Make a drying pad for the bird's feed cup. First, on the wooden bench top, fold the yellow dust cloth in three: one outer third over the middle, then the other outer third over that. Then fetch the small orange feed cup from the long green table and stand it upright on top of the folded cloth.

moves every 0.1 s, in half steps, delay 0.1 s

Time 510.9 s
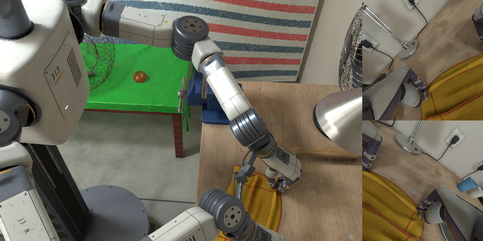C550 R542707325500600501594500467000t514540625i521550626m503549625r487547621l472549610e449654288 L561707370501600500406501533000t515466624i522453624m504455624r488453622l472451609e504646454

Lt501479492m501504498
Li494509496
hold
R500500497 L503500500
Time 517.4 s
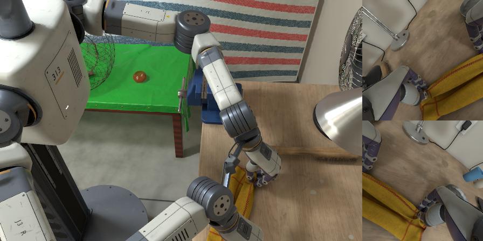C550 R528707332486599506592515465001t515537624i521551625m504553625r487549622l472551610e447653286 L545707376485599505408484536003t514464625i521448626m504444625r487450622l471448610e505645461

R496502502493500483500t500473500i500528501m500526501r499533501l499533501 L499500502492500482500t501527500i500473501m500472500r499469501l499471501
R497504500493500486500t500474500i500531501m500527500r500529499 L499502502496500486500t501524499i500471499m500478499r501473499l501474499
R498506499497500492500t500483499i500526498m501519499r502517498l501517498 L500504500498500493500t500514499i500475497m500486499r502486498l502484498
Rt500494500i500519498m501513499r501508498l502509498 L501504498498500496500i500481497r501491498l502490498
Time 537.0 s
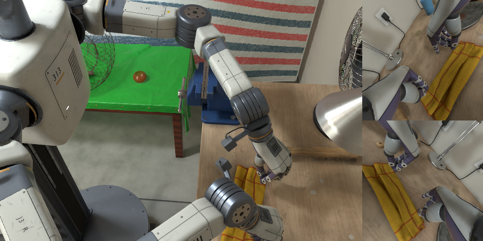C550 R538699335488599498598512515015t516544624i521599626m504550626r487556622l472556610e450649287 L549699373491599508425488565000t514455623i522449626m503451625r488450622l472418609e506642463

Rt499498501i500497499m500501500r500496500l499500500 Ll500501500
R500502500t498487503i500493499m500508501r500493500l500493499 L499502502i497512495l500501500
R493510502500500497500i500494498m500508501l501493499 L493508502500500497500t502490495i498508496m501501498r500498500l500506501
R489518504500500494500i500491499r501497499l501496499 L487516502498500496500t501500500i499500499m500496500r500495500l499512501
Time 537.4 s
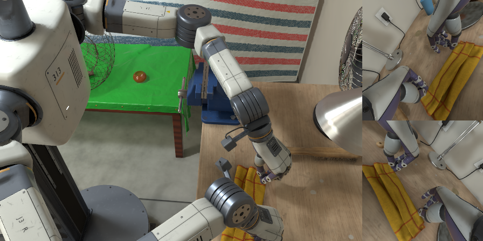C550 R538699335488599498598512515018t515540624i521591626m504555625r487560622l472563609e450650287 L549699373492599508425489565000t514455623i521449626m504451625r488449622l472420609e506642463

R490520502i500489500 L489522501t501507502i500492501m500493501r500494500l500516500
R495520503501500498500i500487500 L496522502t501508502i500495500m500494501r500495500l500513499
R499518502i500488500r500499500 L500518500l501510499
R502516501i500488500 L500514500
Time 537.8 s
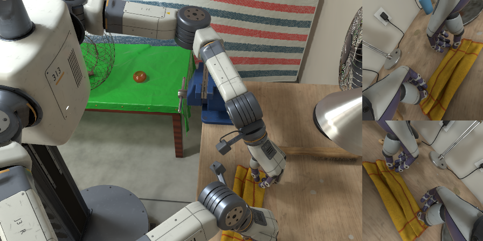C550 R536703336490600498598510515015t515537624i521578625m504557625r488558621l472560609e448651286 L548703373493600507425490566003t515462624i521443626m504444625r488443622l471437609e506644464

R500510500i500488500 L500508500
R500506500i500488500 L500506500
Rt500501500m500499500l500499500
Rt501508498i500499499m500497499r500498500l500498500
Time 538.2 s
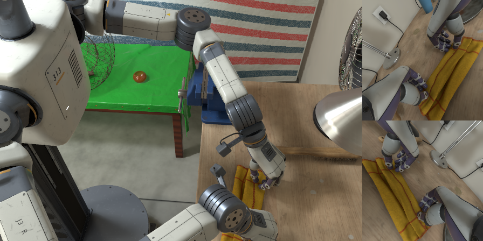C550 R536705335490600498598510515007t515537624i521561625m504557625r488557621l472560609e448652286 L548705373493600507425490566005t515463625i521443626m504444625r488443622l472441609e506645464

Rt501500500i500496500m500501500r499500500l501500500
Rt500498500i500496500m500501500
Rr500501500
hold
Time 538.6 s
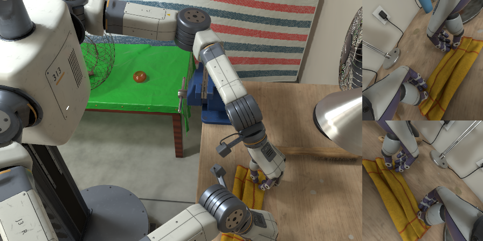C550 R536705335490600498598510515004t515537624i521557625m504557625r487557621l473560609e448652286 L548705373493600507425490566005t515463625i521443626m504444625r488443622l472441609e506645464

hold
R497504500 L500504500
R493510499 L501510498
R493514499 L501514498500502500500
R496514499 L500514500
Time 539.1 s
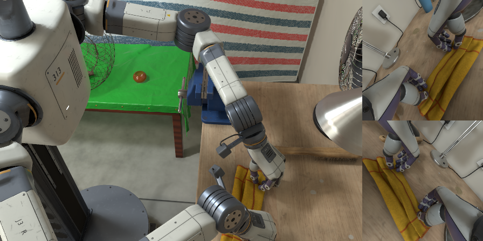C550 R536706336490600499598510515004t515537624i521557625m504557625r488557621l473560609e448652286 L548706373493599507425490566005t515463625i521443626m504444625r488443622l472441609e506646464

R498512499 L502512501
R498512499 L500510503
hold
Ri501500501 Lm500499500
